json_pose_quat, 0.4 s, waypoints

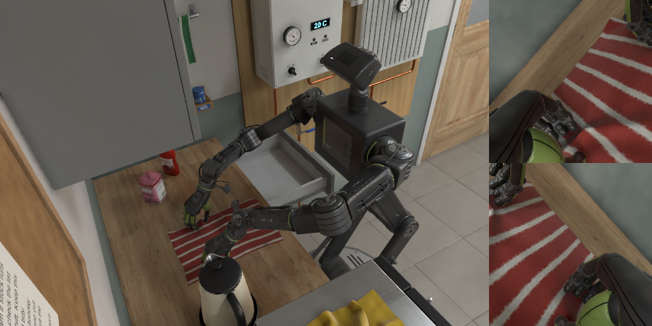R 610 -136 925, 0 1 -100, 95 30 0, 32, tips 15 26 123, 21 71 125, 4 75 124, -13 72 122, -27 74 110. L 616 59 925, 1 0 -100, -96 28 -1, 28, tips 15 -28 123, 21 -70 125, 4 -73 125, -13 -71 122, -28 -73 109. Base. Camera 798 879 2002, -28 -73 -62, -90 43 -9
{"right": {"position": [0.610, -0.136, 0.925], "rotation": [0.001, -0.590, -0.808, -0.003], "gripper": 0.032, "thumb": [0.015, 0.026, 0.123], "index": [0.021, 0.071, 0.125], "middle": [0.004, 0.075, 0.124], "ring": [-0.013, 0.072, 0.122], "little": [-0.027, 0.074, 0.110]}, "left": {"position": [0.616, 0.059, 0.925], "rotation": [0.006, -0.600, 0.800, -0.002], "gripper": 0.028, "thumb": [0.015, -0.028, 0.123], "index": [0.021, -0.070, 0.125], "middle": [0.004, -0.073, 0.125], "ring": [-0.013, -0.071, 0.122], "little": [-0.028, -0.073, 0.109]}, "base": [0.000, 0.000, 0.000]}

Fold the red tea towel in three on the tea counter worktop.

{"right": {"position": [0.610, -0.136, 0.922], "rotation": [0.001, -0.591, -0.807, -0.004], "gripper": 0.007, "thumb": [0.016, 0.040, 0.120], "index": [0.021, 0.061, 0.123], "middle": [0.004, 0.066, 0.124], "ring": [-0.013, 0.065, 0.122], "little": [-0.027, 0.067, 0.110]}, "left": {"position": [0.617, 0.058, 0.922], "gripper": 0.035, "thumb": [0.015, -0.020, 0.124], "index": [0.021, -0.073, 0.125], "middle": [0.004, -0.074, 0.126], "ring": [-0.013, -0.073, 0.122], "little": [-0.028, -0.075, 0.109]}}
